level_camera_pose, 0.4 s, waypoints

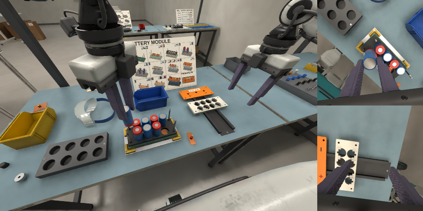R 339 276 340, 0 100 0, 28 0 -96, 92. L -94 231 206, 0 100 0, 34 1 94, 31. Base. Camera 426, 0 71 70, 100 0 0
R585569335500600500528500404092 L477558302500600500534501594031 B500500500

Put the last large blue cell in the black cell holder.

L501556305500600500545500589021
